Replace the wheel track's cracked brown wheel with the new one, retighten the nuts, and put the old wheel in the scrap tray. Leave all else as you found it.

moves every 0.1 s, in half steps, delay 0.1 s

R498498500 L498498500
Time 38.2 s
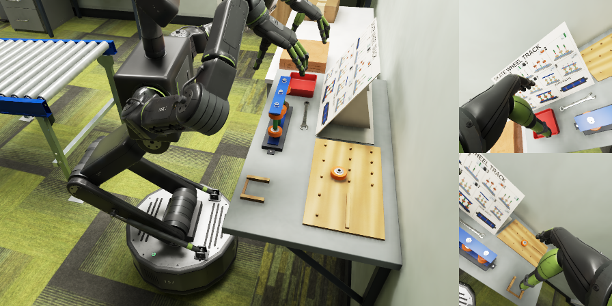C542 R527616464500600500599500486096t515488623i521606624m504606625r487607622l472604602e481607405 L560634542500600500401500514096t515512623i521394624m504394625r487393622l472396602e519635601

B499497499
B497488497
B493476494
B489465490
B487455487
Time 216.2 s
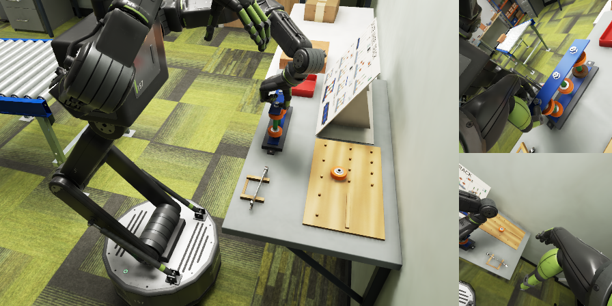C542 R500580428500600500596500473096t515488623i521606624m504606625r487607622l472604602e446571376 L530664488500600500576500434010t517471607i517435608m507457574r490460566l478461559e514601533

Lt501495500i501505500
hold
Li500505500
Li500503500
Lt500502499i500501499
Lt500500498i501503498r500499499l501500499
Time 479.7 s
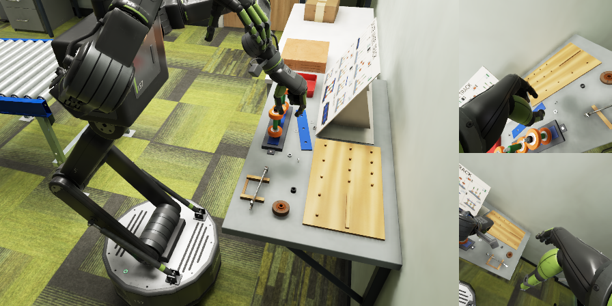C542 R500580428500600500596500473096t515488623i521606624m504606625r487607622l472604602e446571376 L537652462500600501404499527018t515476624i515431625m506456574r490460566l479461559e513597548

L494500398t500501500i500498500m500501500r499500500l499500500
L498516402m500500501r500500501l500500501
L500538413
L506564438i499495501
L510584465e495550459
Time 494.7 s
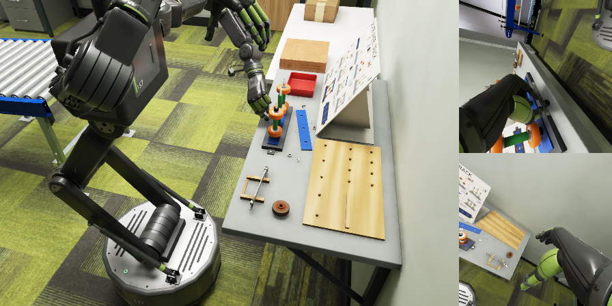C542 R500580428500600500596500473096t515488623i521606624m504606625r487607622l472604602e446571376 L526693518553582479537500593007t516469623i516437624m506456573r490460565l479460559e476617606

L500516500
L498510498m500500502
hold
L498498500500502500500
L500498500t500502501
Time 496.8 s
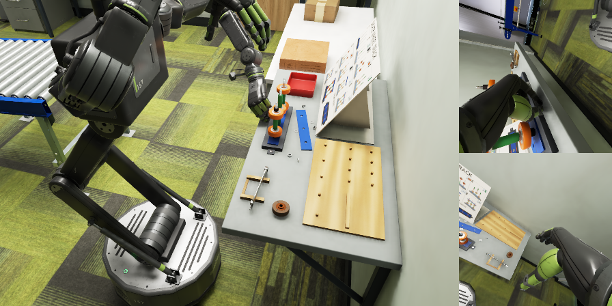C542 R500580429500600500596500473096t515488623i521606624m504606625r487607622l472604602e446571376 L526697519553582478538500592003t515466625i516441625m506456572r490460563l479460557e477618605

Lm500500497l500500498
hold
Lm500500497r500499498l500499498
hold
L496494497
L496484497m500500498r499499499l500500499
L494464499500498500500
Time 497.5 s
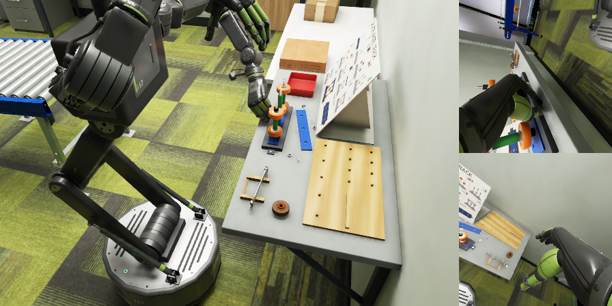C542 R500580428500600500596500473096t515488623i521606624m504606625r487607622l472604602e446571376 L526696519553582478538500592003t515466625i516441626m507456567r490459559l479459554e477618605

L494440501500496500500
L494426501502492502500
L496422499501488506500
L500428498502480514500
L502440498502470527500
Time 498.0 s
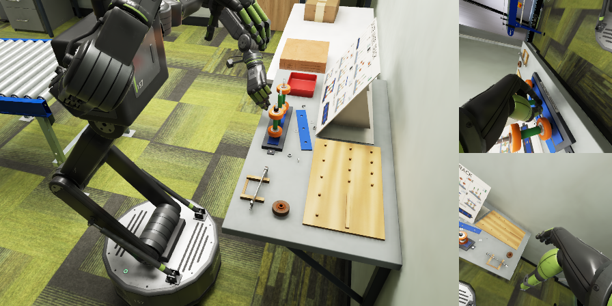C542 R500580428500600500596500473096t515488623i521606624m504606625r487607622l472604602e446570376 L525681519552583481533500594003t514466624i516440626m507456565r490458559l478459553e472614609

L504446499501462533500
Re498500500 L504446499500460535500e513482492
L506446499502460535500t502492498
L506448501502460537500
L508454503500460536500
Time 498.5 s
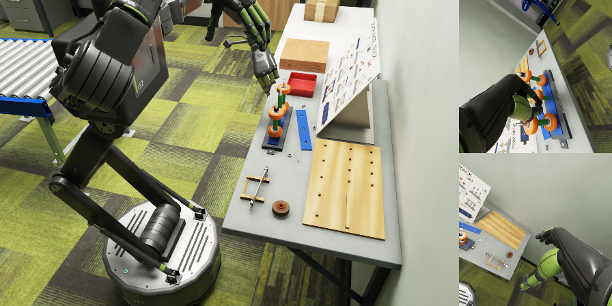C542 R500580428500600500596500473096t515488623i521606624m504606625r487607622l472604602e446570376 L526667520530595497500504600003t515466624i516440626m507456565r490458559l478459553e474610608

L511460506496460534500
L513466506491462533500
L513476508484464534500
L514482510480464533500
L514486510479464531500
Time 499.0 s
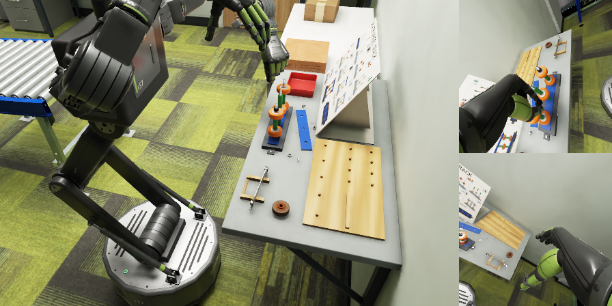C542 R500580428500600500596500473096t515488623i521606624m504606625r487607622l472604602e446570376 L529658522498600495463504593003t515466625i516440626m507456565r490458559l478459553e476608606

L516488511479464531500
L516488511479464531500
L518490511479464531500
L518492511479462531500
L516494511477464529500
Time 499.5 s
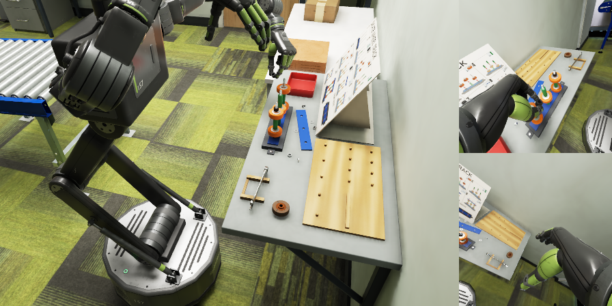C542 R500580428500600500596500473096t515488623i521606624m504606625r487607622l472604602e446570376 L533654524474592470433505574003t515466625i516440626m507456565r490458559l478459553e474609608

L514498510473464526500
L517502509472464524500
L517506507468464519500
L517510505467462517500
L517512505465462517500
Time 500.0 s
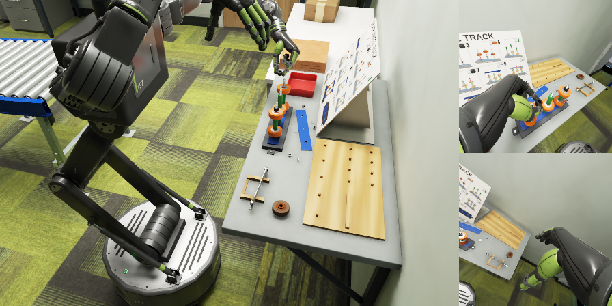C542 R500580429500600500596500473096t515488623i521606624m504606625r487607622l472604602e446570376 L538654526469573439411501546003t515466625i516440626m507456565r490458559l478459553e470611610

L513510504474472512500
L508506503489486504500
hold
hold
L496496497500500500500
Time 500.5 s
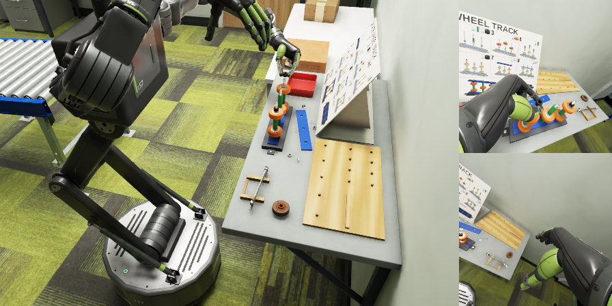C542 R500580428500600500596500473096t515488623i521606624m504606625r487607622l472604602e446570376 L542656526478558421404500527003t515466625i516440626m507456565r490458559l478459553e467612611

hold
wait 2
L496500501
L495502505
L495504507
L495504505
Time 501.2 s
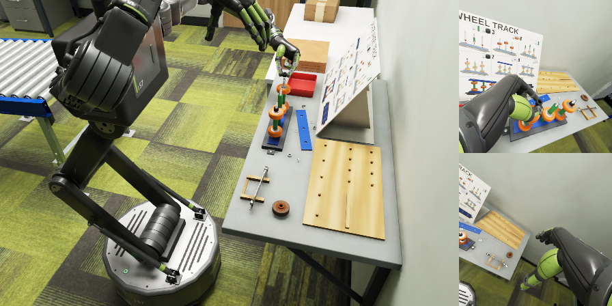C542 R500580428500600500596500473096t515488623i521606624m504606625r487607622l472604602e446570376 L541657527478558421404500527003t515466625i516440626m507456565r490458559l478459553e467613611

hold
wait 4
L496498499
L498500502
hold
L498500500
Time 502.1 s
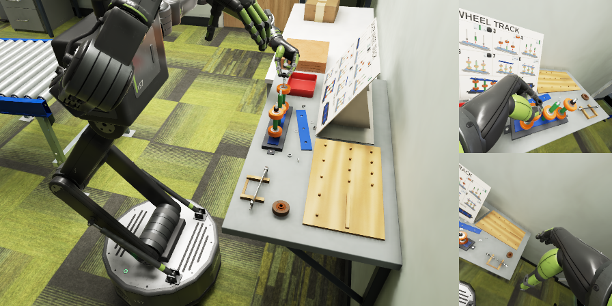C542 R500580428500600500596500473096t515488623i521606624m504606625r487607622l472604602e446570376 L541658528478558421404500527003t515466625i516440626m507456565r490458559l478459553e466613611

L498500498
L498500498t500493498i501508497
L499500496
L499500496
L498500498
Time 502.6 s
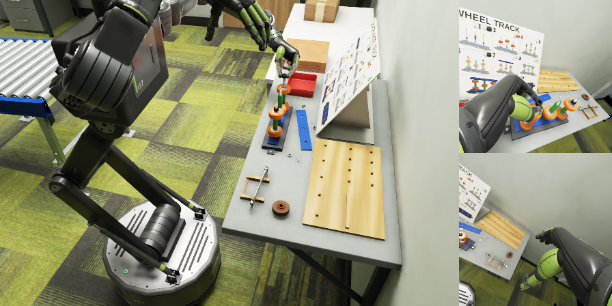C542 R500580428500600500596500473096t515488623i521606624m504606625r487607622l472604602e446570376 L541658528478557421404500527003t515466625i516441625m507456565r490458559l478459553e466613611

L498500498
hold
L496500497
hold
L498500500
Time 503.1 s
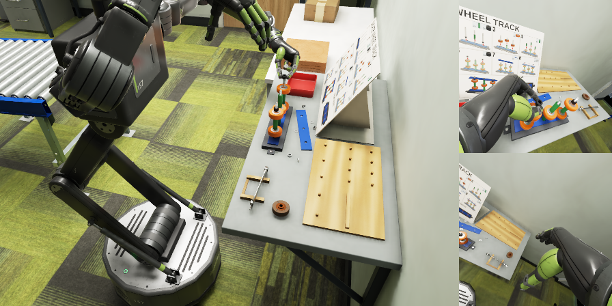C542 R500580428500600500596500473096t515488623i521606624m504606625r487607622l472604602e446570376 L541659527478558421404500527003t515466625i516441625m507456565r490458559l478459553e467613611

L498500500
hold
L496500499
L498502500
L498504500
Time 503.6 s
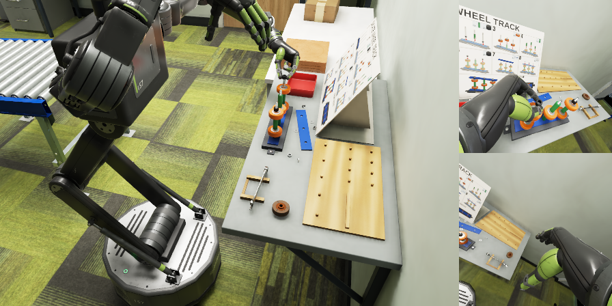C542 R500580428500600500596500473096t515488623i521606624m504606625r487607622l472604602e446570376 L541660527478557421404500527003t515466625i516441625m507456565r490458559l478459553e467613611

L496496499
hold
L498494500
hold
hold
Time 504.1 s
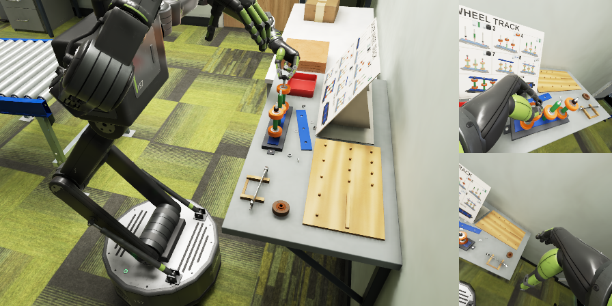C542 R500580428500600500596500473096t515488623i521606624m504606625r487607622l472604602e446570376 L541660527478558421404500527003t515466625i516441625m507456565r490458559l478459553e467613611

hold
L498502500
L498508498
L496514497
L496516499
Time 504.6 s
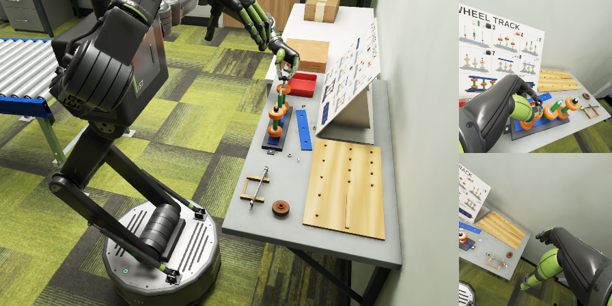C542 R500580428500600500596500473096t515488623i521606624m504606625r487607622l472604602e446570376 L541661527478557421404500527003t515466625i516441625m507456565r490458559l478459553e467613611

L496518499
L496518499
L496510499
hold
hold
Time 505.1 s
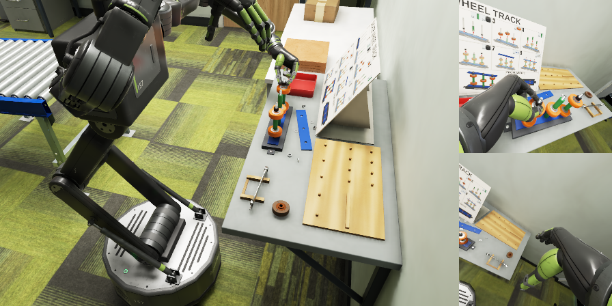C542 R500580428500600500596500473096t515488623i521606624m504606625r487607622l472604602e446570376 L541665527478557421404500527003t515466624i516440625m507456565r490458559l478459553e468614610

Lt500495499i501506499
Lt500498500i500502500
Lt500501500i500499500
Lt500504500i500497499
Lt500506499i500496499
